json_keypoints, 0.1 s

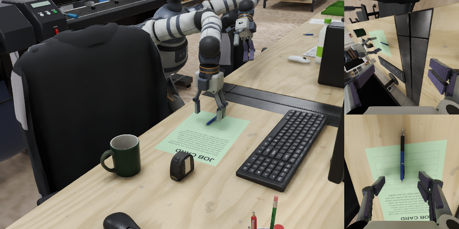R 458 -385 46, 0 0 -100, 100 -2 0, 80. L 403 -16 143, 28 -69 -67, 12 71 -69, 120. Camera 982 -1301 594, -53 71 -46, 81 58 -4
{"right": {"points": [458.3, -385.6, 166.3, 407.9, -384.6, 46.4, 507.8, -386.2, 46.1]}, "left": {"points": [369.5, 66.4, 222.8, 411.2, 33.5, 94.4, 394.9, -66.5, 191.1]}}

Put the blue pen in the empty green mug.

{"right": {"points": [458.3, -385.6, 145.3, 428.1, -384.9, 25.4, 487.7, -385.8, 25.2]}, "left": {"points": [369.8, 66.4, 222.1, 411.2, 33.5, 93.6, 395.1, -66.4, 190.3]}}
